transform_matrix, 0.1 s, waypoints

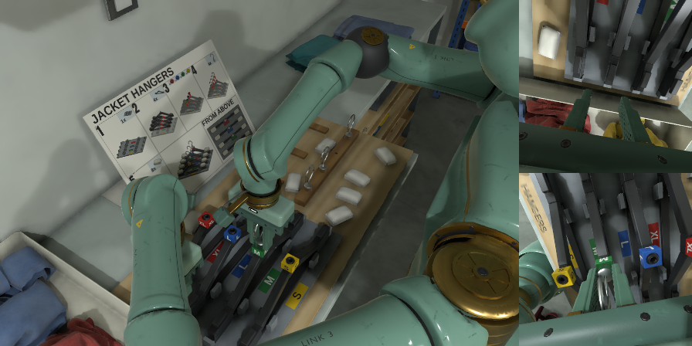R 413 149 141, 0 0 -100, 100 -1 0, 19. L 487 311 142, 0 0 -100, -100 0 0, 39. Base. Camera 132 580 807, 40 -60 -69, -84 -54 -1
right matrix: 0.013 1.000 0.003 0.413 1.000 -0.013 0.004 0.149 0.004 0.003 -1.000 0.141; gripper: 0.019
left matrix: -0.004 -1.000 0.004 0.487 -1.000 0.004 0.003 0.311 -0.003 -0.004 -1.000 0.142; gripper: 0.039
base: 0.000 0.000 0.000

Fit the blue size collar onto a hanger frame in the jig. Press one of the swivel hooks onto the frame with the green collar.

right matrix: 0.013 1.000 -0.001 0.412 1.000 -0.013 0.002 0.148 0.002 -0.001 -1.000 0.133; gripper: 0.000
left matrix: -0.004 -1.000 -0.003 0.488 -1.000 0.004 0.001 0.311 -0.001 0.003 -1.000 0.141
